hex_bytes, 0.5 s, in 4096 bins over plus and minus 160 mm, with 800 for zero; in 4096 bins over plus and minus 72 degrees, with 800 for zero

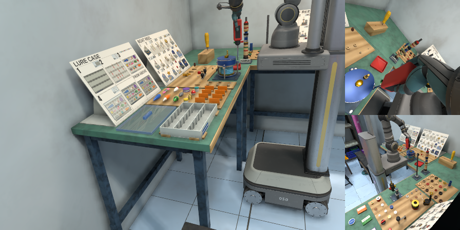R 329 165 1381, 4 100 -1, 40 -1 92, 35, tips 5 13 104, 18 59 105, 4 63 106. Base. Camera 1223, -5 42 91, 99 11 0

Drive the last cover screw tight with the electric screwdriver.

80C7FD7287EF80C800BE8800800800800800800800800800800800800
